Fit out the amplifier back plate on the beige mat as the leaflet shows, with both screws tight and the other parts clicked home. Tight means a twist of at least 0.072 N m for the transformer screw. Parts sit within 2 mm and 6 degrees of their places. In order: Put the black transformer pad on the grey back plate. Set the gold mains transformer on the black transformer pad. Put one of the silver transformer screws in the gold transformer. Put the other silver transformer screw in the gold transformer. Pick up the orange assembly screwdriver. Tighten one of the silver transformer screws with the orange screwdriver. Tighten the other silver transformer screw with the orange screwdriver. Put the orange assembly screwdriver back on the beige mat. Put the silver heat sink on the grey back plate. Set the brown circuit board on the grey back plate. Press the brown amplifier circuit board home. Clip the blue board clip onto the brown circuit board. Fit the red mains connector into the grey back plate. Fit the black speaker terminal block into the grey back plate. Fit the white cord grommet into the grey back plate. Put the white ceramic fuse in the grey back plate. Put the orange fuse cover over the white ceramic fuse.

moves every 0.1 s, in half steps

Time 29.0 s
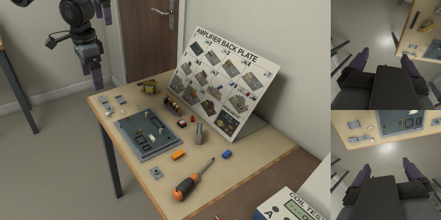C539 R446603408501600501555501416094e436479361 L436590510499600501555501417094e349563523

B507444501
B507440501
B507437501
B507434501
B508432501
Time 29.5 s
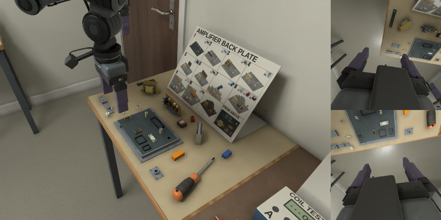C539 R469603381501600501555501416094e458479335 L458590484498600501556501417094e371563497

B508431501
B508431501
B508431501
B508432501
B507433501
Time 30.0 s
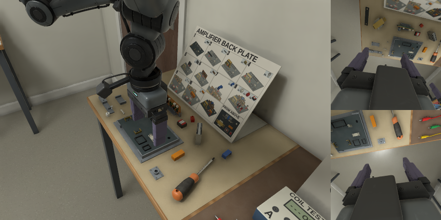C539 R494603352501600501555501417094e484479306 L483590454499600501556501417094e396563467

B507436501
B507439501
B507443501
B506447501
B505452501
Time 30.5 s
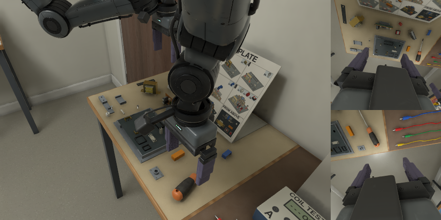C539 R515603327501600501556501417094e506479280 L504590429498600501556501417094e417563441

B505458501
B504464500
B503470500
B503476501
B502483501
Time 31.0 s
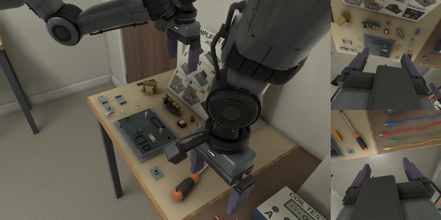C539 R526603314501600501556501417094e518479266 L514590417498600501556501417094e429563427

B501490500
hold
hold
hold
hold
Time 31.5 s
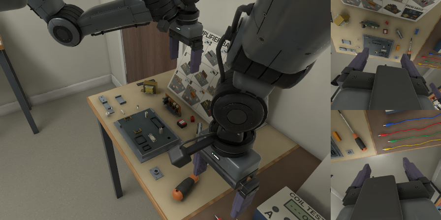C539 R527603313501600501556501417094e520479264 L516590415498600501556501417094e431563425

hold
hold
L492508518500500500460
L482518537500502500460
L472528553500502500460
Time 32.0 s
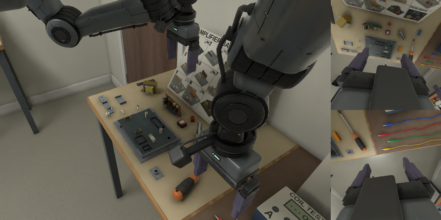C539 R527603313501600501556501417094e520479264 L513592421498600501556501417090e428564426

L468534563500502500500e460520509
L466536570500502500460e456522501
L464534571500502500466e459518499
L464536574e462516499
L465536573500502500500e467512499
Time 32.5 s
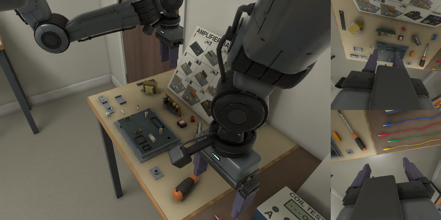C539 R527603313501600501556501417094e520479264 L503602440498600500554501416037e417569427

L466538570e472510501
L467538569501502502500e476508503
L466538570503504500500
L464536571
L465536573500502500500
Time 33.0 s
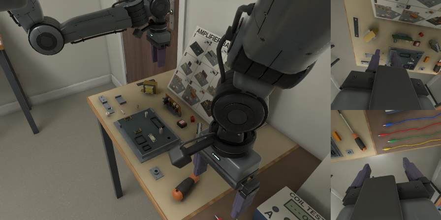C539 R527603313501600501556501417094e520479264 L494613460498600501552502415034e410572428

L468538573
L468540570500502500500
L469540567
L467538569502502499500
L467536572
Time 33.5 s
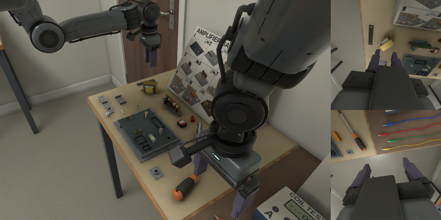C539 R527603313501600501556501417094e520479264 L485624480499600501550501414034e408572432

L467540572500502500500
L469544567501504502500
L471556552
L475568535
L487578519
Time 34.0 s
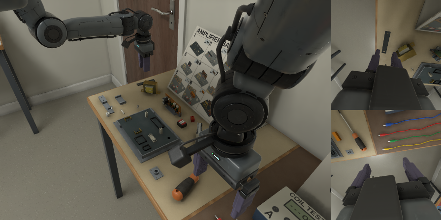C539 R527603313501600501556501417094e520479264 L477640494498600501549502413034e407571438

L499580508
L503568500
L500550497
L502524499
L500506500
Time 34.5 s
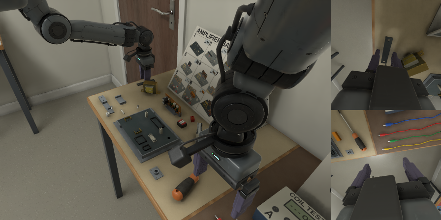C539 R527603313501600501556501417094e520479264 L477653494498600501549502413034e410569442

L500500500
hold
hold
L502502499
L502504499
L502506499499500498500
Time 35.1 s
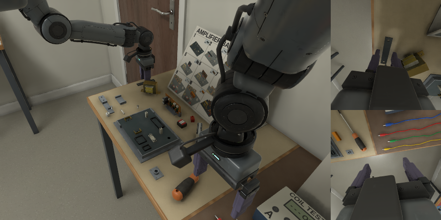C539 R527603313501600501556501417094e520479264 L477654494498600501549502413034e410569442

L500506500
L503506500
L503506500
L503504500
L502504499
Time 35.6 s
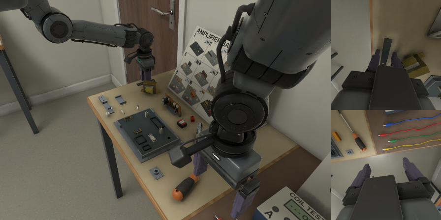C539 R527603313501600501556501417094e520479264 L478656494499600501549501413034e411569442

hold
L500502500
hold
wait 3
L500502500
hold
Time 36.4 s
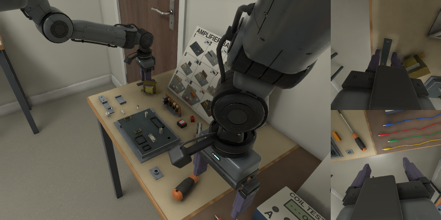C539 R527603313501600501556501417094e520479264 L478656494499600501549501413034e411569443

hold
L500500497
L500502497
hold
hold
L500502503
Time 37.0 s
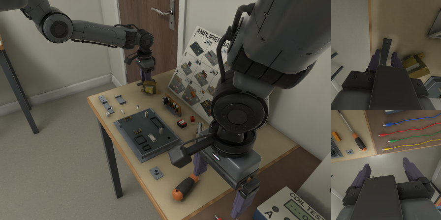C539 R527603313501600501556501417094e520479264 L478657494499600501549501413034e411569442

hold
hold
L500500500
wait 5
L500500500500500500496
hold
hold
hold
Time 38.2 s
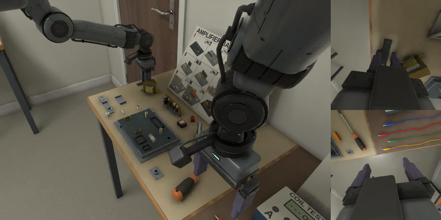C539 R527603313501600501556501417094e520479264 L478657494499600501549501413030e412568443

L500500500500500500496
hold
L500500500500500500496
hold
L500500500500500500496
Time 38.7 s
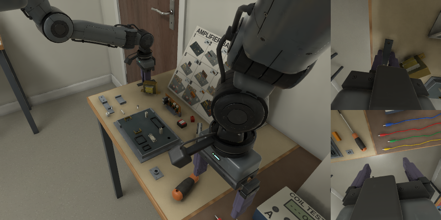C539 R527603313501600501556501417094e520479264 L478657494499600501549501413019e412568443

hold
L500500500500500500496
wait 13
L499480498
L497456497
L495438497
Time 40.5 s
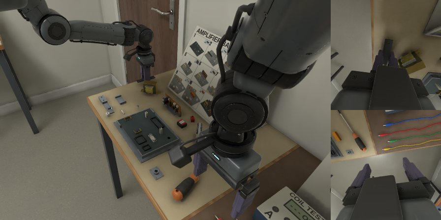C539 R527603313501600501556501417094e520479264 L478650494499600501549501413019e410570441

L493430495500502500500
L493438483500508500500
L491454468498518501500
L493474453498526501500
L495488443500530500500
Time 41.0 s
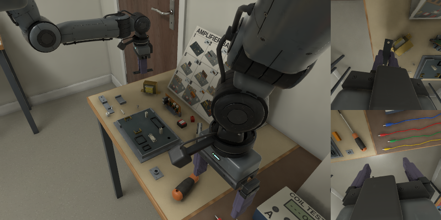C539 R527603313501600501556501417094e520479264 L476637487499600501537501407019e403573434

L495496440500532500500
L494500439498532501500
L497500442500532500500
L497498442500532500500
L497500442500532500500
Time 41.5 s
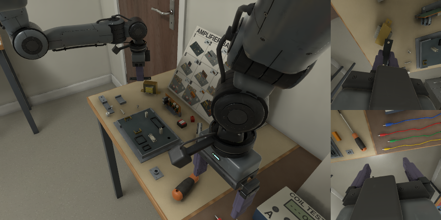C539 R527603313501600501556501417094e520479264 L474636469499600502504502400019e396575426

L497502442499532498500
L494500441498532501500
L494498441498530501500
L494500441500532500500
L494502439500532500500
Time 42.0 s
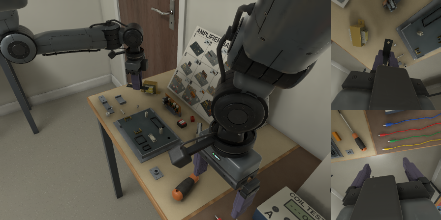C539 R527603313501600501556501417094e520479264 L472636452500600502473502404019e390575421

L497500439500532500500
L498500440500532500500
L495500440500532500500
L494500441497530500500
L494502441497532500500
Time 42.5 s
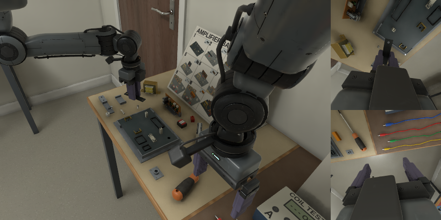C539 R527603313501600501556501417094e520479264 L471636437500600502448501415019e385576418

L495502440500532500500
L497504442500532500500
L498506443500532500500
L498504443500532500500
L498506446500530500500
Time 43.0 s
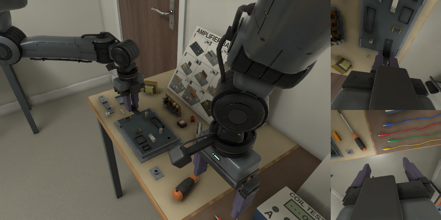C539 R527603313501600501556501417094e520479264 L470638420501600502422502437019e383575419

L500526455500522500500
L502546469498514501500
L501552486
L502544496499502498500
L501526502
